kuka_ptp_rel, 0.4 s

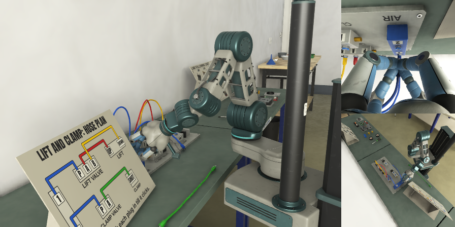R joints 8 -101 12 136 50 8 11, 462 304 91, 75 26 -61, 18 81 56, 5, tips 0 -10 153, 7 0 151, 0 14 155, -14 0 154. Torso joints 545. Base. Camera -464 916 521, 74 -62 -26, -65 -76 -3

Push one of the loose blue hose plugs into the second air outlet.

PTP_REL {A1 2.53, A2 -3.48, A3 5.49, A4 -0.73, A5 1.93, A6 -3.43, A7 3.93}
GRIP(0.0)
